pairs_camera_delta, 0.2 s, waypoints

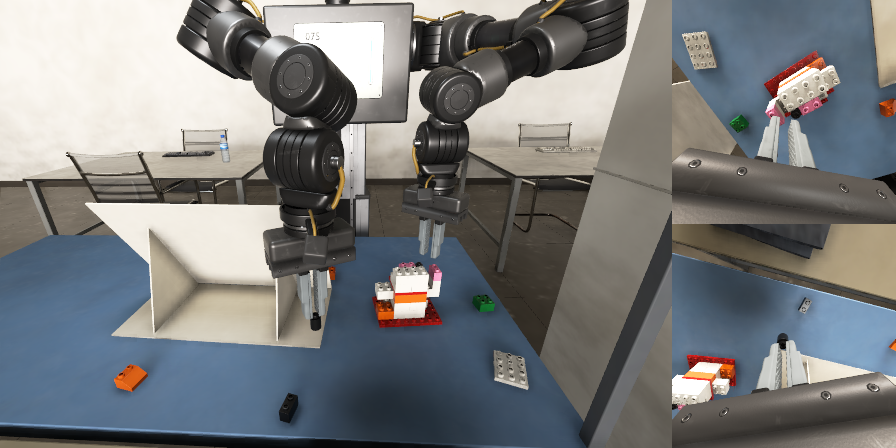R -32 117 444, 2 92 38, -92 17 -35, 8. L 186 50 622, 2 92 38, -75 -24 62, 13. Base. Camera 436, -2 -92 -38

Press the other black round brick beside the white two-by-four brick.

R: position x=+2 y=-1 z=+0 rotation rx=-0.3 ry=+0.7 rz=+0.3 grip=-2 | L: position x=+54 y=+17 z=-43 rotation rx=+0.3 ry=-5.3 rz=-1.6 grip=+40 | base forward=+0 left=+0 turn_left=+0.0
